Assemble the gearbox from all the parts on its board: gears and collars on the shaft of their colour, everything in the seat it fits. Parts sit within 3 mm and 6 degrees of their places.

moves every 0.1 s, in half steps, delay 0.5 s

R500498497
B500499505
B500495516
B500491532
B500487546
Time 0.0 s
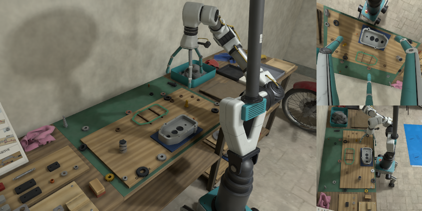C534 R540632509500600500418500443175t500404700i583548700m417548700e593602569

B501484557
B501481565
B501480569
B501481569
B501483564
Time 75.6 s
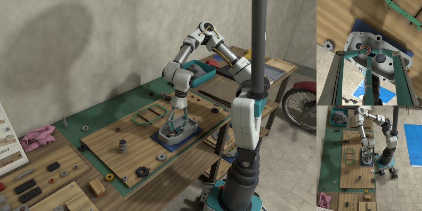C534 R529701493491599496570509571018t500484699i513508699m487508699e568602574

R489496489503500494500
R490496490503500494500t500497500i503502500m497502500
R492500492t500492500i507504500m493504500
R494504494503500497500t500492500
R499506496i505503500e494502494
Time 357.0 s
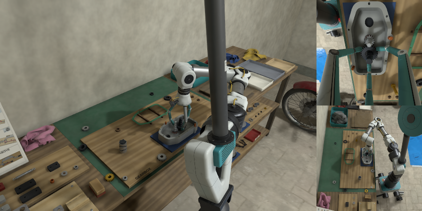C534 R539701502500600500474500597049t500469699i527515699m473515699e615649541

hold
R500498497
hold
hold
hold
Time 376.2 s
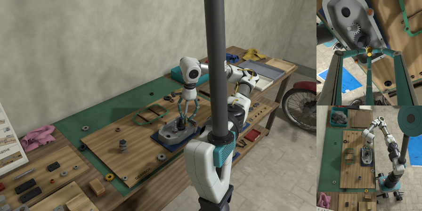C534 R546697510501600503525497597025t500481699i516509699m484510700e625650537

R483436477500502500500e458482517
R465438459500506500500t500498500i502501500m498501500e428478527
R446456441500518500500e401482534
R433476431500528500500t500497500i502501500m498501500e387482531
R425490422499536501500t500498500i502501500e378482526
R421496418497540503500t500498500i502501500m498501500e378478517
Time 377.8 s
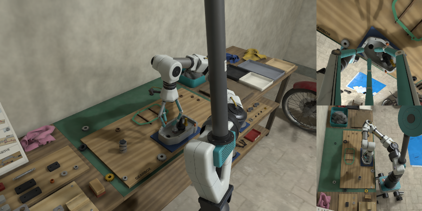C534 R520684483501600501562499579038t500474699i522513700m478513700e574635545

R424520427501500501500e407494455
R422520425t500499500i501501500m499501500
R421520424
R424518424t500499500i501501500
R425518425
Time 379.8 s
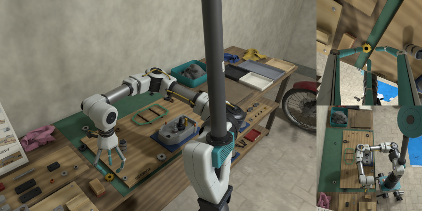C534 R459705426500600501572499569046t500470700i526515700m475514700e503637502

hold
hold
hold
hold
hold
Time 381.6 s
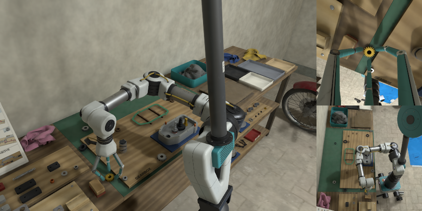C534 R457712424500600501572500569046t500470700i526515700m475514700e502640501

hold
hold
R499494499
R497492500
R497492500
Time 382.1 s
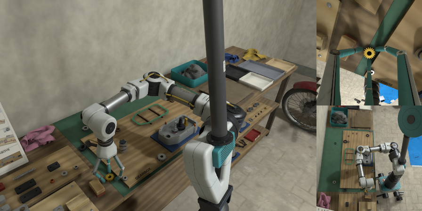C534 R458714424500600501572500569046t500470700i526515700m475514700e502641501

hold
hold
Rt500503500i497498500m504498500
Rt500505500i495497500m505497500
Rt500505500m505497500
Rt500505500i495497500m500500499
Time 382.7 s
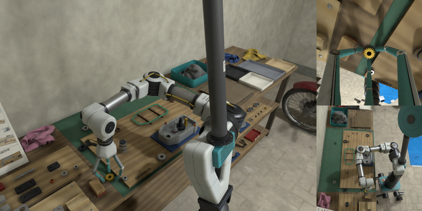C534 R457714424500600500572500569046t500470700i526515700m475514700e502641501

Rt500504499i495497499m506497498
Rt500510497i486492496m516491495
Rt500506498i491496497m512493497
Ri493498498
Ri493498498
Rt500504499i492497497m509494497
Rt500505499i490496497m510493497
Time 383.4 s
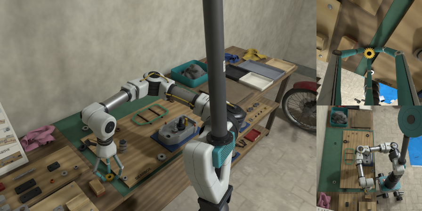C534 R457713424500600500572500569036t500476700i521512700m478513700e502641501

Rt500506498i489495496m512493496
Rt500507498i488494496m513492496
R500504497500500500500t500508497i486493495m515491495
Rt500509498i485493495m516490495
Rt500511497i483492494m517489494
Ri482491493m519489493
Rt500513496i481490493m520488493
Rt500514495i479489492m522487492
R500502497
hold
R501500499
R501498499
R501496499
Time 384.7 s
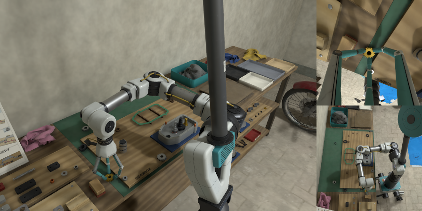C534 R457713424500600500572500569028t500480698i518509699m482511698e502640501

R501494499
R501492499
hold
hold
hold
R500498497
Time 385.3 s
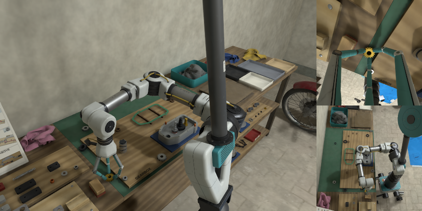C534 R457713424500600500572500569028t500480698i518509699m482511699e502640501

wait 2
R500500497
R500502497
hold
R500502497
R500502497
Rt500513496i481490492m520488492
Rt500504499i491496497m509494497
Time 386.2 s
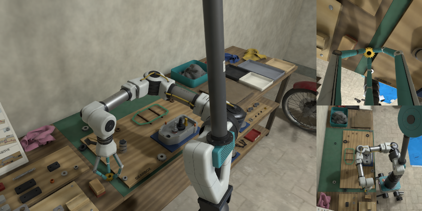C534 R457712424500600500572500569028t500480698i518509699m482511699e502640501

Rt500494501i503503500m497501500
Rt500491502i507506501m493504501
Rt500490502i509507501m491505501
Rt500495501i506504501m494503501
Rt500499500i501501500m499501500
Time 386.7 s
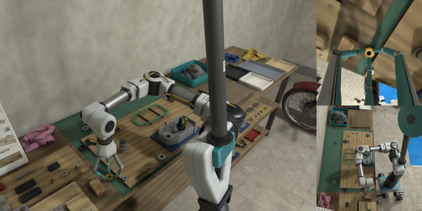C534 R457713424500600500572500569028t500480698i518509699m482511699e502640501

hold
R500500497i499499500
R500502497
hold
R501502496
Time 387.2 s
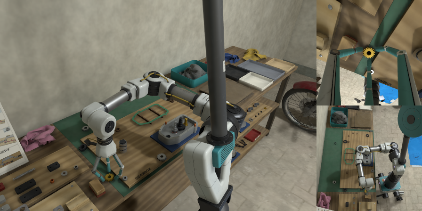C534 R457713424500600500572500569046t500470700i525515699m474515699e502640501

R501502496
hold
R500502497
hold
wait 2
Rt500503500i498499500m502498500
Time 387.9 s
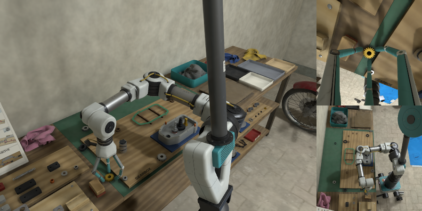C534 R457714424500600500572500569046t500470699i525515699m474515699e502641501

Rt500505500i496498500m504497500
Rt500505500i496498500m504497500
Rt500505500i496498500m504498500
Rt500503499i496498499m504498499
Rt500510497i487492496m513492496
Rt500517495i478488492m522487492
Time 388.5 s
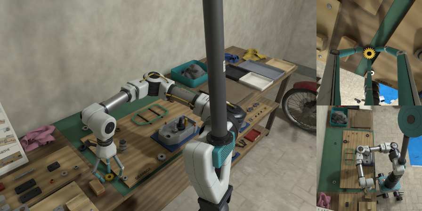C534 R457714424500600500572500569045t500471699i525514699m475515699e502641501

Rt500518494i476487491m526485490
Ri477489492
Rt500513496i482490494m522487492
Rt500513496i479489492m522489492
hold
hold
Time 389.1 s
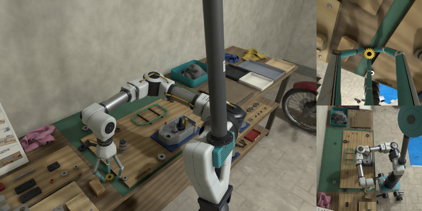C534 R457714424500600500572500569035t500477699i520511699m478513699e502641501

hold
R500502497
R500500497
R500498497
R501496496
R501494496t500510497i482491494m518491494
R500492497t500507499i486493496m514493496
hold
R501496499t500507498
hold
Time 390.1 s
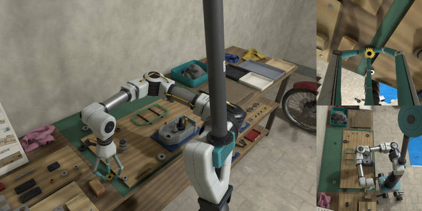C534 R457713424500600500572500569028t500481697i519510698m481510698e502641501

hold
hold
Rt500509499i491495498m509495498
R501500499t500511498i490494497m510494497
Rt500493504i505504505m494504505
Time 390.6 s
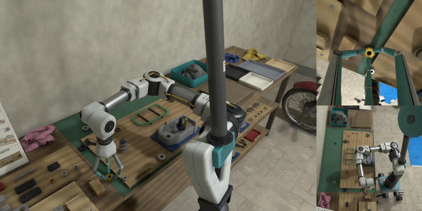C534 R457712424500600500572500569028t500481698i518509698m481510698e502640501

Rt500496504i504503505m496503505
Ri502502503m498502504
Rt500502501i499500502m501500502
Rt500504500i498499501m502499501
Rt500505500i497499501m503499501
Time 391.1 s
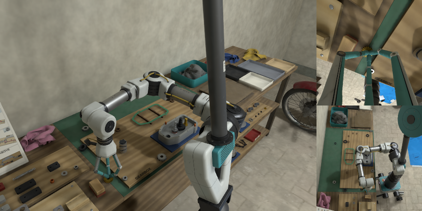C534 R457712424500600500572500569000t500493696i505502695m495502695e502640501

Rt500505500i496499500m504498500
Rt500505500m504498500
R499504499t500504499i495498498m505498498
R500502500t500507497i490495496m510495496
R499500501
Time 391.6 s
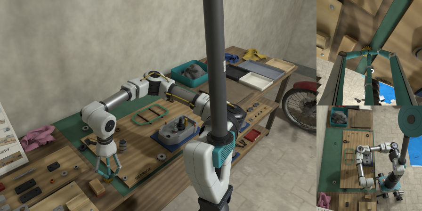C534 R457712424500600500572500569002t500491699i506502699m494503699e502640501

R500498500t500508497i489493496m511494496
R500496500t500509496i488493495m513493495
R501492499t500510496i486492494m514492494
R501492499t500511495i485491493m515492493
R501492499t500508497i488493495m512494495
Rt500494499i502501498m498501498
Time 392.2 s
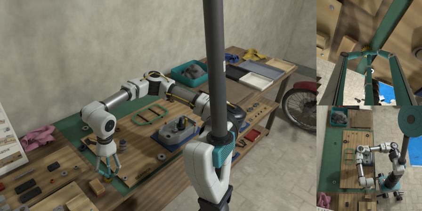C534 R457712424500600500572500569000t500495699i504502699m495502699e502640501

Rt500480501i517510500m484510500
R501498496t500476501i522513501m479513501
hold
Rt500494500
hold
hold
